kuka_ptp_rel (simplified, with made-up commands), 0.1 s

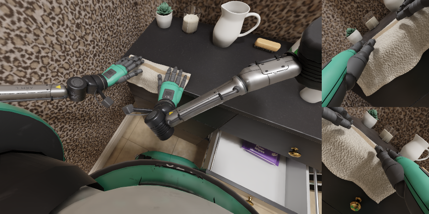R joints 98 1 -123 118 22 -100 132, 399 71 819, 42 2 -91, 91 -2 42, 30, tips 56 104 74, 27 144 97, 4 153 101, -18 145 97, -40 123 85. L joints 7 93 -39 131 -35 -21 110, 432 241 817, 39 -19 -90, -83 36 -43, 29, tips 55 -104 74, 27 -143 96, 4 -153 102, -18 -145 98, -40 -123 85. Torso joints 221. Base. Head 14 55. Camera 131 18 1250, 43 14 -89, 24 -97 -4

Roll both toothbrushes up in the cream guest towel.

R: PTP_REL {A1 0.02, A2 0.06, A3 0.05, A4 -0.33, A5 -0.02, A6 0.35, A7 -0.21}
R: GRIP(29.3)
R: SET_ring({ring_x 0.9, ring_y -0.8, ring_z -0.3})
L: PTP_REL {A1 0.05, A2 -0.41, A3 0.31, A4 -0.40, A5 0.89, A6 0.39, A7 -0.95}
L: GRIP(29.3)
